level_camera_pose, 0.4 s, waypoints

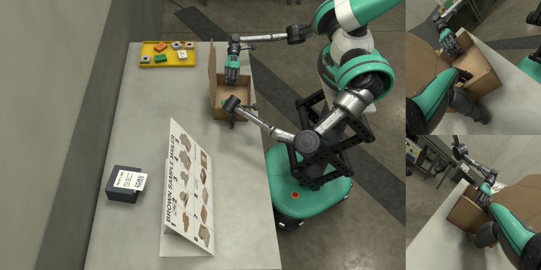R 158 1187 1314, -5 88 -47, -6 -47 -88, 29, tips 16 30 123, 21 83 125, 4 65 125, -12 70 122, -28 97 106. L 135 1194 1089, -1 100 3, -8 3 -100, 96, tips 15 12 123, 21 -106 124, 5 -109 125, -13 -107 122, -28 -105 102. Base. Camera 1208, 0 77 63, 100 0 0
R539797579495588453494453412029t500500500i500500500m500500500r500500500l500500500 L534798522499600503492503400096t500500500i500500500m500500500r500500500l500500500 B500500500

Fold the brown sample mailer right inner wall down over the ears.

R539796579496587450493450414031t501498500m500499500l501496502 L534801522500600500492500400089m500517502l500499500
